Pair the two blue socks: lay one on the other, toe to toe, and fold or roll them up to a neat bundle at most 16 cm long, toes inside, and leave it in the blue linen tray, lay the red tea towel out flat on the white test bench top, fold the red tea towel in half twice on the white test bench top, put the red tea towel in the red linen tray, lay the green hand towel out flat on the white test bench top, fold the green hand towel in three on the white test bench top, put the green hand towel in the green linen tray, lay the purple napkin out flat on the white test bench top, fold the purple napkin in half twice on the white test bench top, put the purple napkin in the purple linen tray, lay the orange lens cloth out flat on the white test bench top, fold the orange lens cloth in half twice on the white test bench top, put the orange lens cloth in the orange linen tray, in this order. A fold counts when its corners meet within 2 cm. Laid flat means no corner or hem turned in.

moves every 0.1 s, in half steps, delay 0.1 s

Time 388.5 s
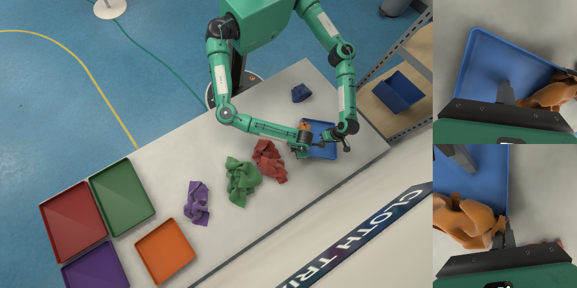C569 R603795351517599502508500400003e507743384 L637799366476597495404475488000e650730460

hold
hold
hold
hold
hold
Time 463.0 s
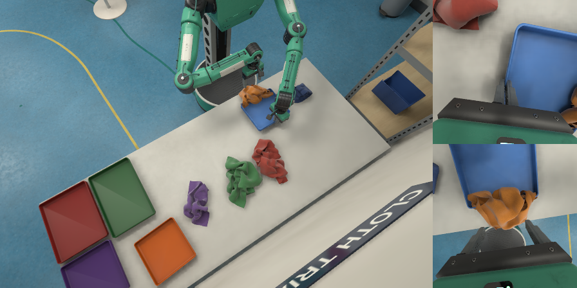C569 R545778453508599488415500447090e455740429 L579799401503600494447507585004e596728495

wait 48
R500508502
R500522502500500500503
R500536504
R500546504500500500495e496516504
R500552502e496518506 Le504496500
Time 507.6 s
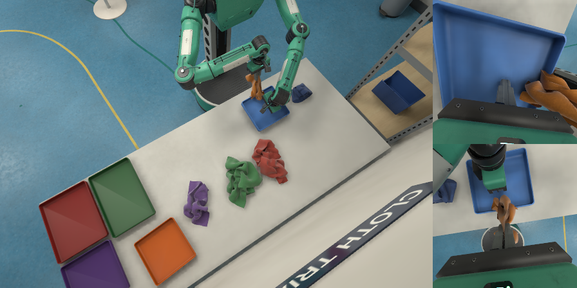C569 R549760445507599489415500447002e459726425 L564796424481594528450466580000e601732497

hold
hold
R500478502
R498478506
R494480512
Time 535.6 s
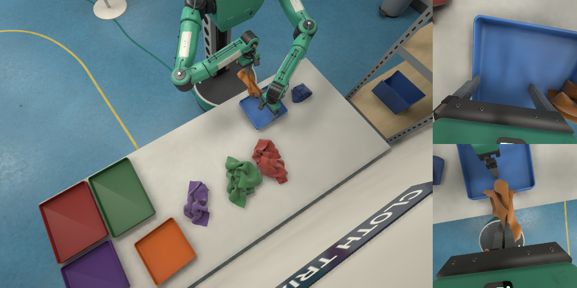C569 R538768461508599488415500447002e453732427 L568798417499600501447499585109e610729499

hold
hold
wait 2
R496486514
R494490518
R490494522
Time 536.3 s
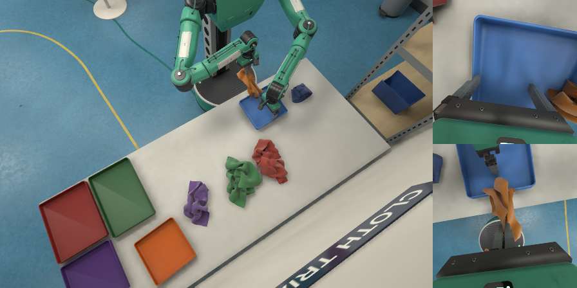C569 R538769462508599488415500447002e453732427 L567798418499600501447499585109e610729499

R488496524
R490496522e498502502
R492494520e500500500
Re498496500
R494486514
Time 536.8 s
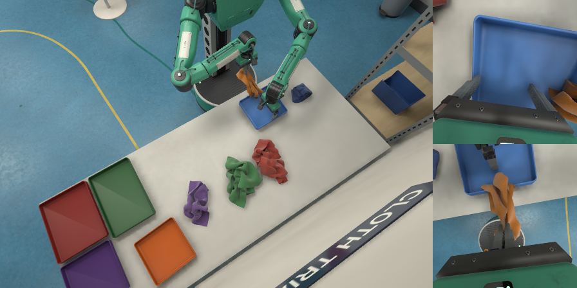C569 R536772465508599488415500447002e453734427 L567799418500600500447500585109e610729499

hold
hold
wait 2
R494488516
R492494518
R490498522e498502500
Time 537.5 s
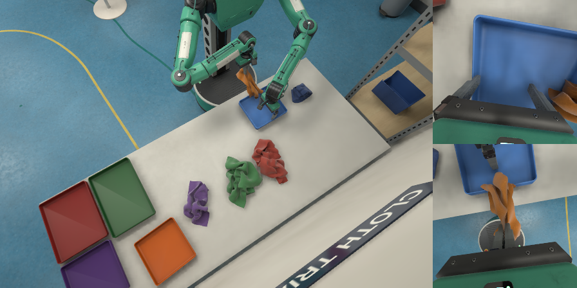C569 R536772465508599488415500447002e453734427 L567798418500600500447500585109e610729499

R488500524e498504502
R488500524e498504500
R488498522e500502500
Re500500498
Re502496498
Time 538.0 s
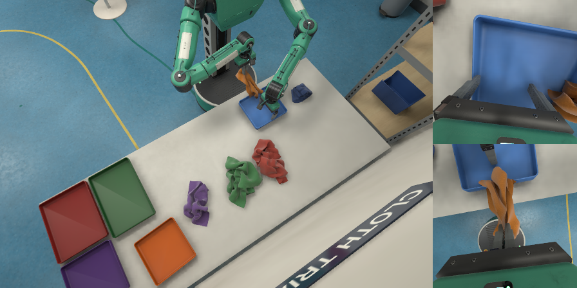C569 R535775467508599487415500447002e452736428 L567799418500600500447501585109e610729499

Re502494498
hold
hold
R492492518
R492496520
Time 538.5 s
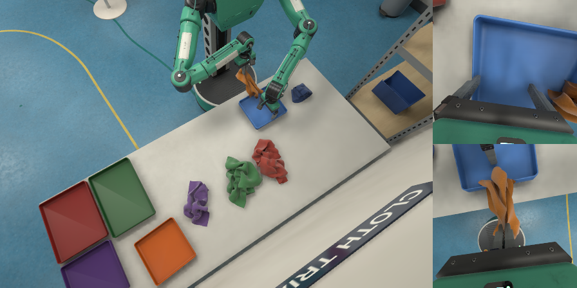C569 R535776467508599487415500447002e452736428 L567799418500600499447501585109e610729499

R490502522e500504502
R488506524e498506502
R488504524e500506502
R490502522e502506500
Re502502500
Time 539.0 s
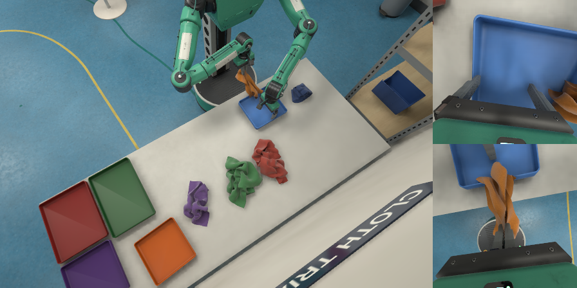C569 R534779469509599487415500447002e451738429 L567799418501600498447502585108e610729499

Re502498498
hold
hold
hold
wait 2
R492496518e502500500
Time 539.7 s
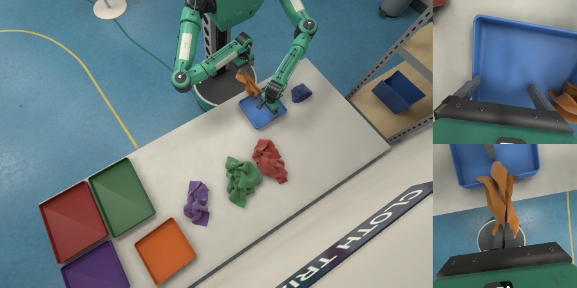C569 R534779469509599487415500447002e451738428 L567799418501600498447502585108e610729499

R490500520e500504500
R490504524e500508502
R488508526e500508502
R488508526e500506502
R488506524e500506502
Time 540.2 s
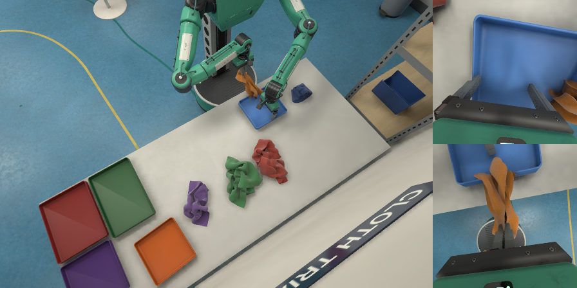C569 R533782471509599486415500447002e451740429 L567799418502600498447503585107e611729499

Re500504500
R490496520e502502500
Re502500500
Re502498500
Re502498498
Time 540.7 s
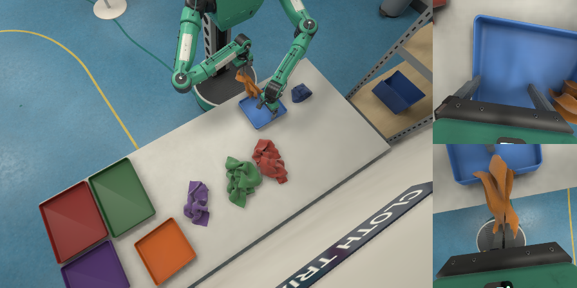C569 R533783471509599486415500447002e451741429 L567799418502600497447503585107e611729500

hold
hold
R490496518
R490500520e498504502
R488504522e498506502
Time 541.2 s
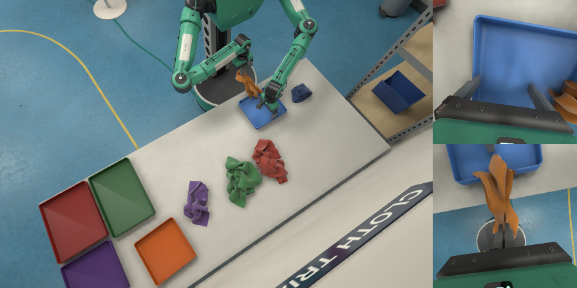C569 R533784471509599486415500447002e451741429 L567799418502600497447504585107e611729500

R486508522e496506502
R486508520e496506502
R488504520e496504502
Re498502502
Re500500500
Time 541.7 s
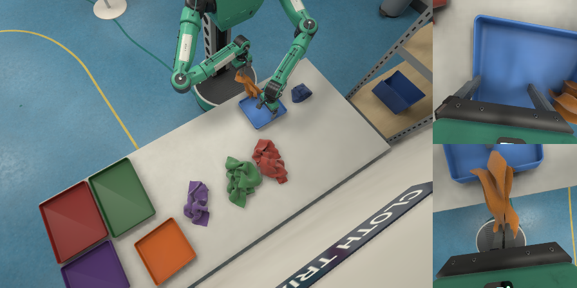C569 R532786472509599486415500447002e450742430 L567799418503600496447505585106e611729500

hold
R490496518
hold
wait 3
R492492518
R492488516
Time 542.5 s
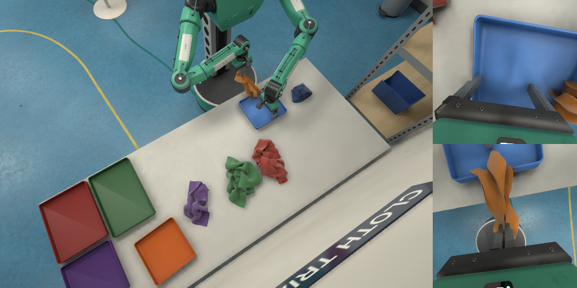C569 R532786472509599486415500447002e450742430 L567800418503600496447505585106e611729500

R492484516
R492482514e504492496
R494482516e504492496
R492482516e504494498
Re502496498
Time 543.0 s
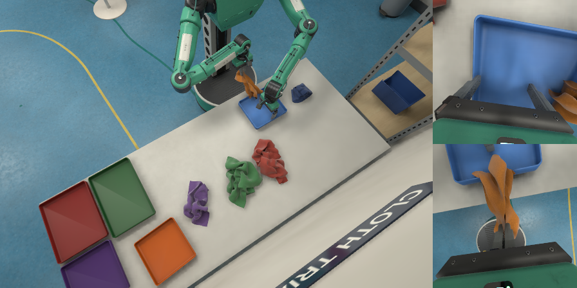C569 R532783471509599486415500447002e450740429 L567799418502600497447504585106e611729500

Re502498498
Re502498498
Re502498500
Re502498500
hold
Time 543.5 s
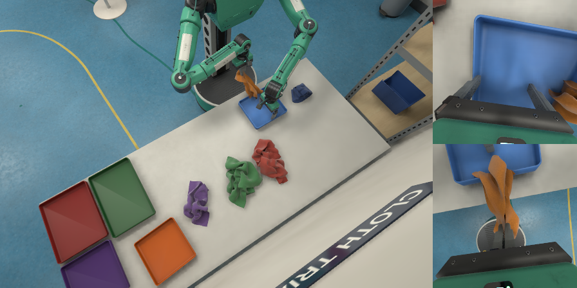C569 R532783471509599486415500447002e450740429 L567799418502600497447503585106e611729499

hold
hold
R492488516
R494484514
R496480512
R496478512e504492496
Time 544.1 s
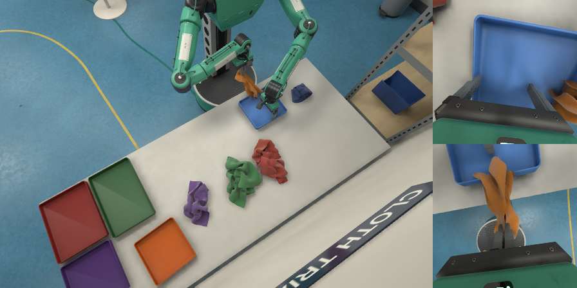C569 R533781470509599486415500447002e451739429 L567799418502600498447503585106e611729499

R496480510e504492496
R496484512e502492498
R494486514e502494498
Re502496498
Re502498498
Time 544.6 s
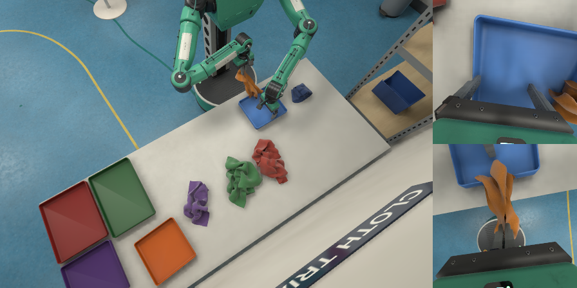C569 R533779469508599487415500447002e451738429 L567799418501600498447502585106e610729499

Re502496498
hold
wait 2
R494488514
R496484512
R498478510
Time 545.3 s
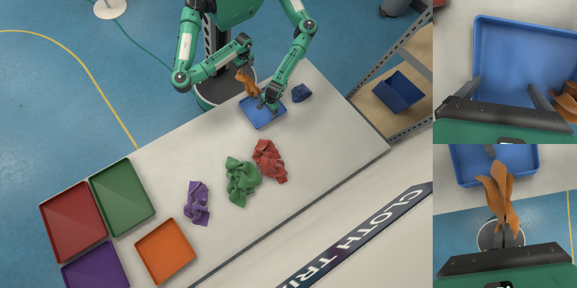C569 R533779469508599487415500447002e451738428 L567799418501600498447502585106e610729499

R498474508e504488496
R496476510e502490498
R496480512e502492498
R494484512e502494498
Re502496498
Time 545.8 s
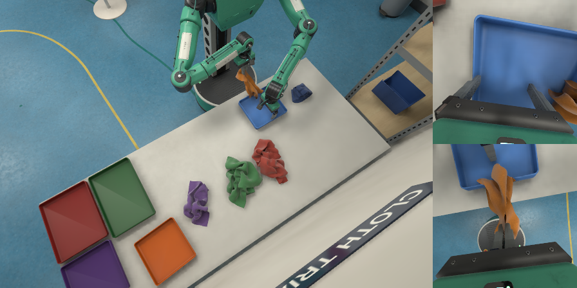C569 R534776468508599487415500447002e452737428 L567799418501600499447501585106e610729499

Re502496498
Re502494498
R494488516e502494498
Re502496498
Re502496498
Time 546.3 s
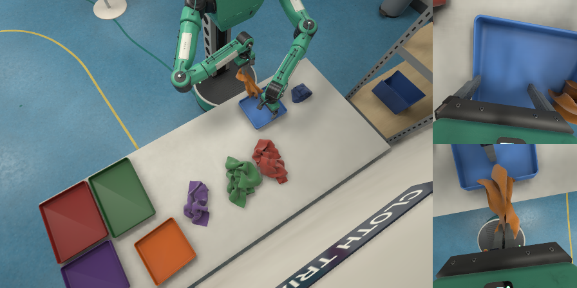C569 R534776468508599487415500447002e452736428 L567799418501600499447501585106e610729499

R494484512
R496480510
R498478508
R500476506
R500476506
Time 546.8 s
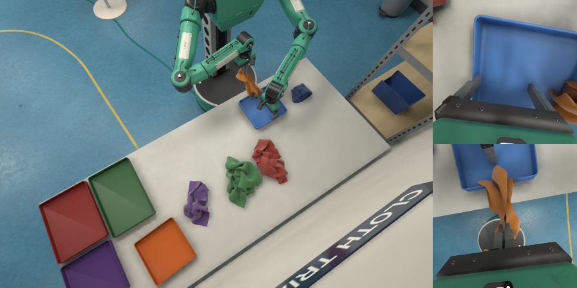C569 R535775467508599487415500447002e452736428 L567799418500600500447501585106e610729499

R500478508
R498480510e502492496
Re500494498
Re500496498
Re500496498
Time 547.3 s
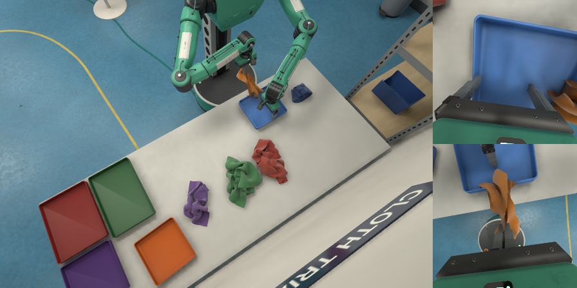C569 R536773466508599488415500447002e452735428 L567799418500600500447500585106e610729499

Re502496498
R496486512e500494498
Re500494498
Re500494498
hold
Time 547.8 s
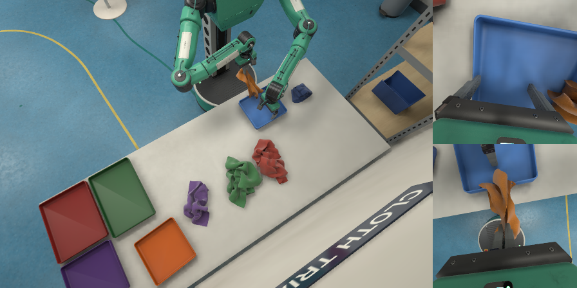C569 R536773466508599488415500447002e452735428 L567799418500600500447500585106e610729499

hold
R496484510
R498482508
R500478504
R502474502e504488496
R502476504e504490496
R502478506e504490496
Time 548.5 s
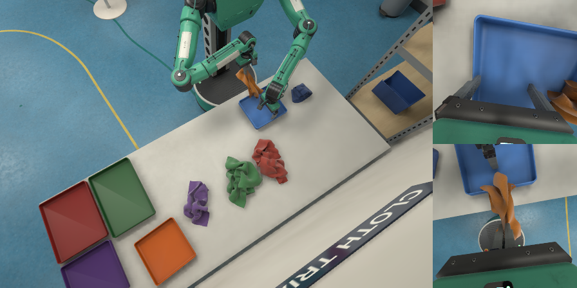C569 R537772464508599488415500447002e453734427 L567799418500600500447500585106e610729499

R500480506e504490496
R498482508e502492498
Re502494498
hold
hold
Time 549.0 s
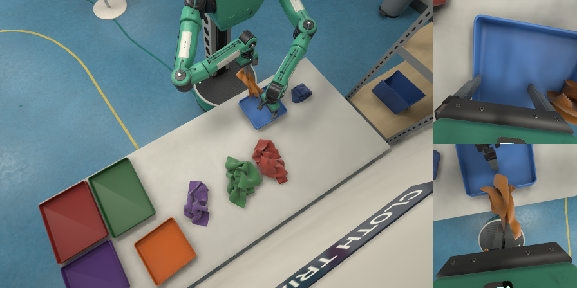C569 R537771464508599488415500447002e453733427 L567799418500600501447499585106e610729499

hold
hold
R500482508
R502478506
R502474504
R502472502
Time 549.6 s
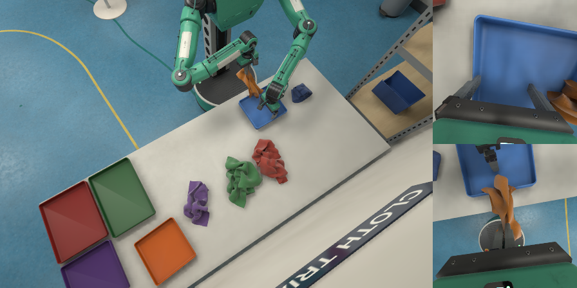C569 R538770463507599488415500447002e454733427 L567799418500600501447499585106e610729499

R502472502e504488496
R502474504e504488498
Re502490498
hold
R498482510
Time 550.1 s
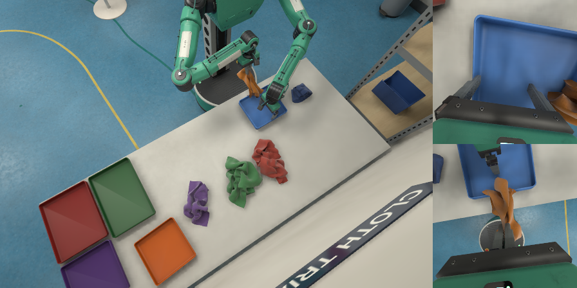C569 R538768462507599488415500447002e454732427 L567798418499600502447498585106e609729499

hold
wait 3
R500478506
R502476504
R504474500
R506472498e504486496
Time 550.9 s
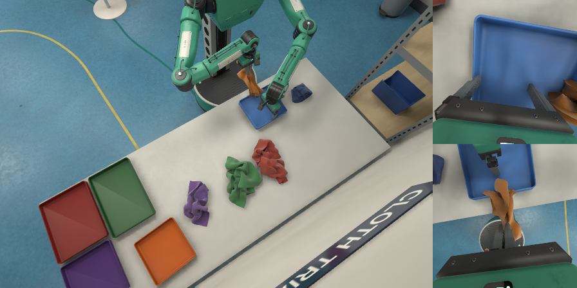C569 R539767461507599489415500447002e454731426 L567798418499600502447498585106e609729499

R506472498e504486496
R504474502e504488496
R500476504e502490498
Re500492498
hold
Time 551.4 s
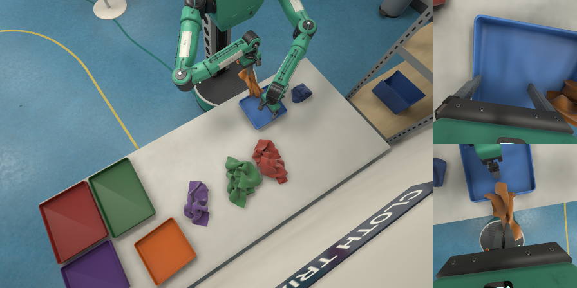C569 R540766459507599489415500447002e455730426 L567798418498600502447497585106e609729499

R500480508
Re502492498
Re500492498
R500478506
R502474502
R506472498
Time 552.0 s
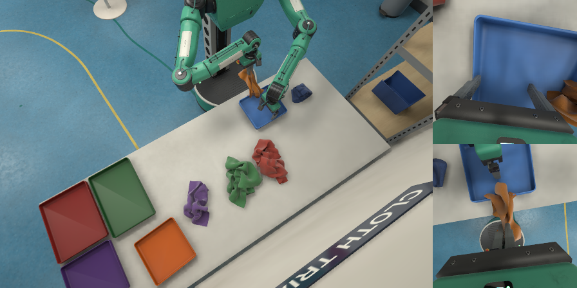C569 R540766459507599489415500447002e455730426 L567798418498600502447497585106e609729499

R506470496e506480496
R506470496e506480496
R504472498e506482498
hold
hold
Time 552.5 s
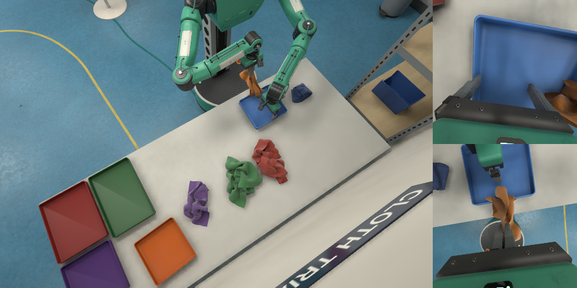C569 R542764457507599489415500447002e456728426 L567798417498600503447496585106e609729499

hold
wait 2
R502476502
R504474500
R506474496
R508472494
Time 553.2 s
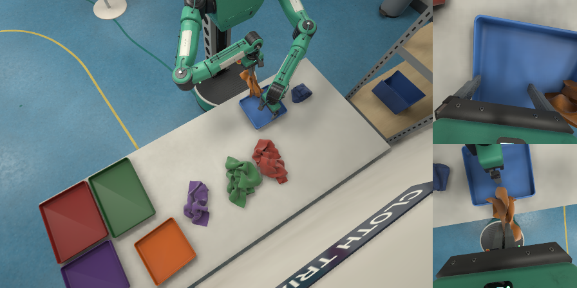C569 R542764456507599489415500447002e456728426 L567798418498600503447496585106e609729499

R508472494
R508474496
R504476500496500498500
R502474502
hold
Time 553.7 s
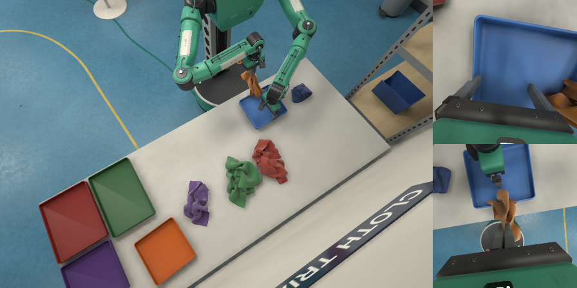C569 R544763454507599489415500447002e457728426 L567798418498600503447496585106e609729499

hold
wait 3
R504476500
R508474498
R510474496 L514532494
R510474496
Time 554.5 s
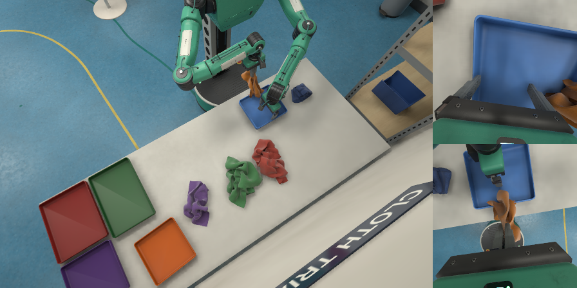C569 R545763453506599489415500447002e457727425 L567798417497600503447496585106e609729499

R506474498
R504474500
hold
hold
hold
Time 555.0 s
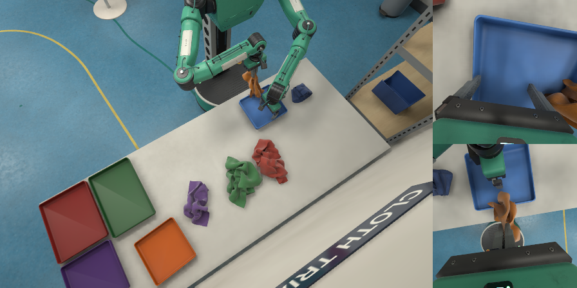C569 R545762452506599489415500447002e458727425 L567798417497600504447496585106e609729499

hold
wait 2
R502480502
R504486500
R504492500
R506498498
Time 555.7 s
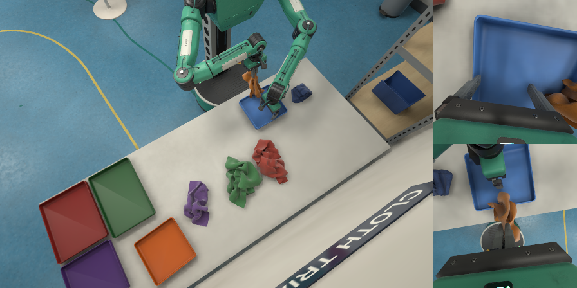C569 R546763452507599489415500447002e458728425 L567798417498600503447497585106e609729499

R506502496
R506504496
R504502498
R502500498
R502496498
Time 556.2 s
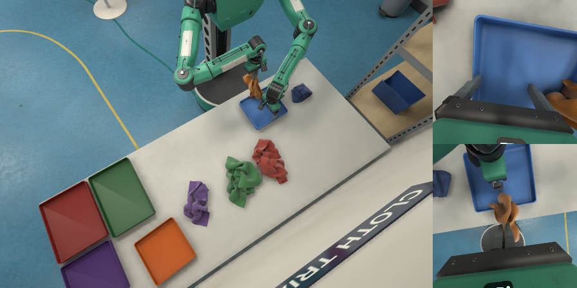C569 R546766451507599488415500447002e458729426 L568799417501600499447501585106e610729499

hold
hold
hold
hold
hold
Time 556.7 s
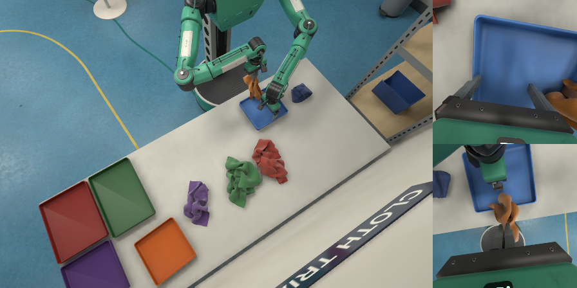C569 R547767451507599488415500447002e457730426 L568799417501600497447503585106e610729499

hold
hold
hold
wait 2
R498490508 L502522508
R494492516 L498522514
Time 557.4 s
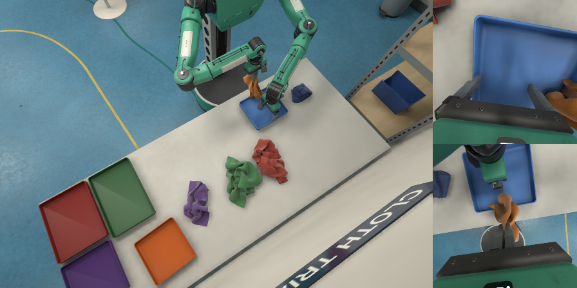C569 R546767451507599488415500447002e457730426 L568799417501600497447503585106e611729499

R488492522 L492522524
R484492528 L488522528
R484502528 L486522532
R484502528 L484522532
R484498528 L484520532
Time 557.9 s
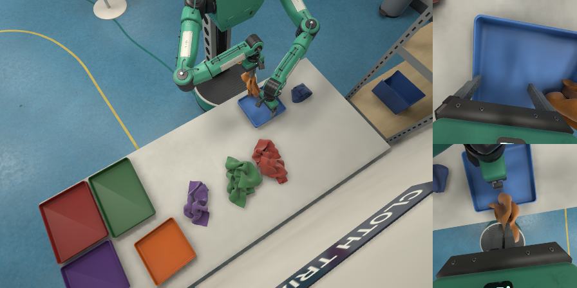C569 R543769456507599488415500447002e456731426 L565800422502600496447504584106e614729501

R484496530 L486518532
R484494530 L484518534
R484494530 L484518534
R484496528 L484518532e506506504
R484498528 L482518532e506504504
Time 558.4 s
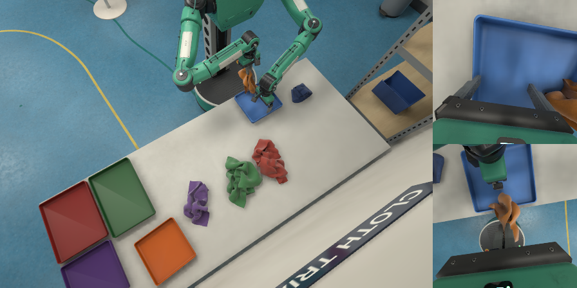C569 R539769464508599488415500447002e455732427 L561800429503600495447506584106e618729503

R484498528e496500500 L482518534
R484496528e496498500 L482516534
R484496530e498500500 L484516534
R484498530e500502500 L484516532
R486498524e500494498 L486516528
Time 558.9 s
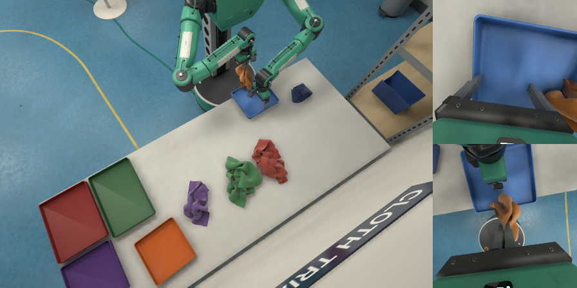C569 R535770470508599488415500447002e455733427 L557800436503600495447506584106e619728504

R490496518e498486496 L490516522
Re498488496 L496514514
R500494504
hold
L500512506
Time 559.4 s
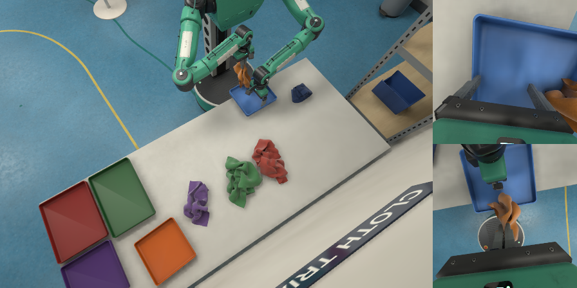C569 R532771473507599488415500447002e455731426 L554801439503600495447506584106e620729504

hold
hold
R500496502
R502498502
R502502500
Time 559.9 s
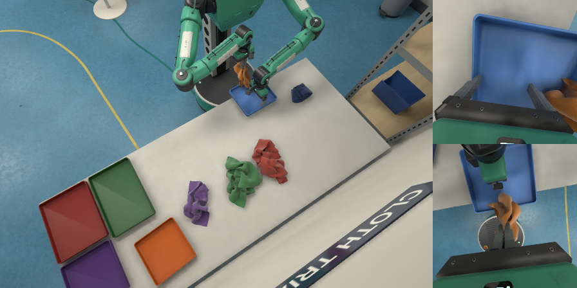C569 R532771473507599488415500447002e455731426 L554801439503600495447506584106e620729504

R502504500
R502504500
R502502500
R502500500
hold
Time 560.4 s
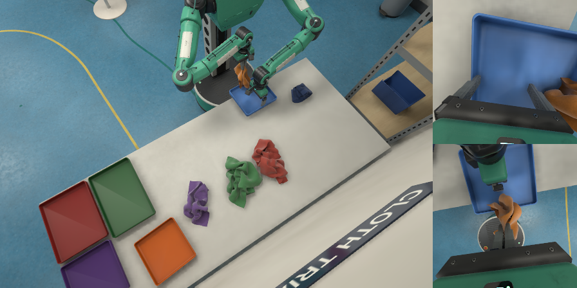C569 R533773473507599488415500447002e454732427 L554801439503600495447506584107e620729504

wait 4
L502508504
R502498502 L502510502
R502500500 L504514502498500498500
R502500500 L504518500
R502502500 L504522500496500496500
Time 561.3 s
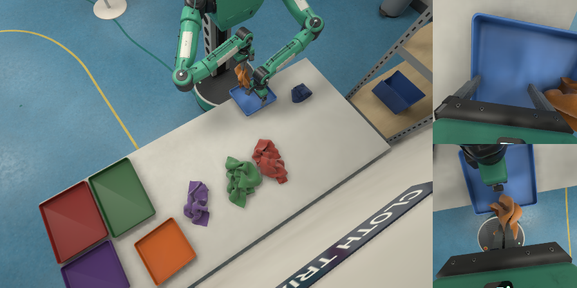C569 R533773472508599488415500447002e454733427 L554801439503600496447505584107e620729504

R502502500 L506526498494500496500
L506528498
R500500498
L506530498492500494500
R502498500
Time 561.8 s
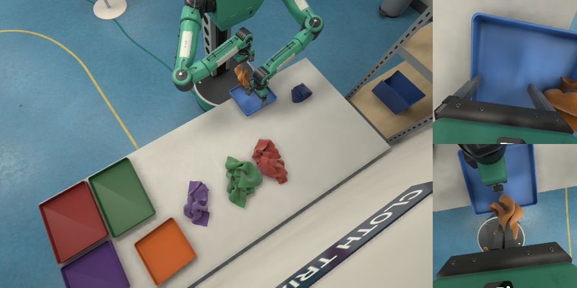C569 R533774472508599488415500447002e454733427 L554802439502600496447505584107e619730504

hold
hold
hold
hold
hold
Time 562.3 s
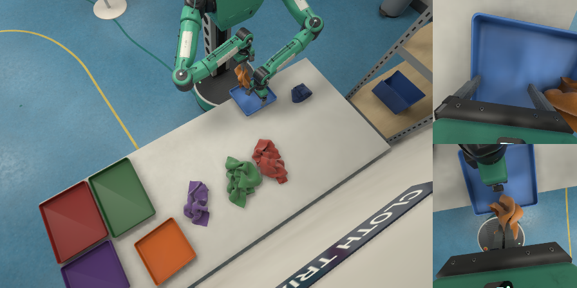C569 R533774472508599488415500447002e454733427 L554802439502600496447505584107e619730504

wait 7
R500498498 L508528496
R502498498 L510528494
R504498496 L510528490
R504498494 L512528488
R504498494 L512528490
R504498496 L514528488
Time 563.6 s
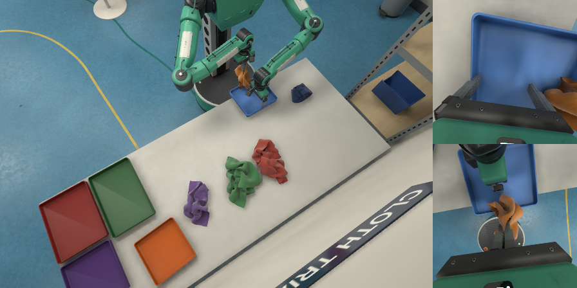C569 R534774471507599488415500447002e454733427 L555802438502600496447505585107e619730504

R506502494 L514528488
R506502494 L512528490
R504500494 L514528488
R504500494 L512528488
R504498494 L512528488
